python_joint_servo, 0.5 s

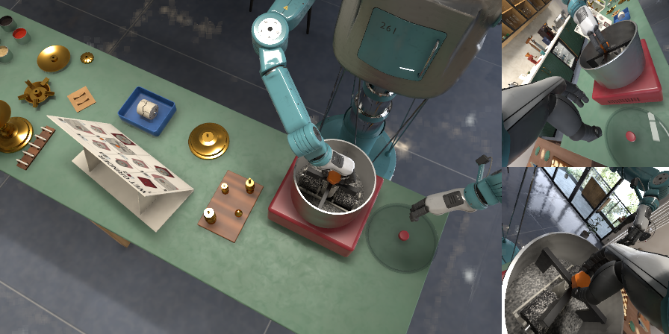R joints 78 16 -96 66 116 -55 -66, 476 -4 251, 0 0 -100, -22 98 0, 31, tips 16 22 124, 23 67 125, 4 69 125. L joints 42 55 -43 100 78 -61 -24, 474 257 284, 0 0 -100, -60 80 0, 56, tips 15 -11 124, 21 -82 125, 4 -82 125. Torso joints 437. Base. Camera 987 14 1360, -35 -20 -92, -47 88 -2
right.servo_j([1.368, 0.277, -1.677, 1.150, 2.017, -0.963, -1.148])
right.gripper.move(0.031)
right.move_thumb(0.016, 0.022, 0.124)
right.move_index(0.023, 0.067, 0.125)
right.move_middle(0.004, 0.069, 0.125)
left.servo_j([0.732, 0.957, -0.759, 1.740, 1.361, -1.067, -0.416])
left.gripper.move(0.056)
left.move_thumb(0.015, -0.011, 0.124)
left.move_index(0.021, -0.082, 0.125)
left.move_middle(0.004, -0.082, 0.125)
torso.move(0.437)
base.move(0.000, 0.000, 0.000)

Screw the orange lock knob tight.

right.servo_j([1.461, 0.367, -1.847, 1.398, 1.810, -0.630, -0.547])
right.gripper.move(0.016)
right.move_thumb(0.019, 0.058, 0.111)
right.move_index(0.020, 0.044, 0.116)
right.move_middle(0.004, 0.055, 0.120)
left.servo_j([0.733, 0.955, -0.759, 1.738, 1.361, -1.067, -0.417])
left.gripper.move(0.055)
left.move_thumb(0.015, -0.012, 0.124)
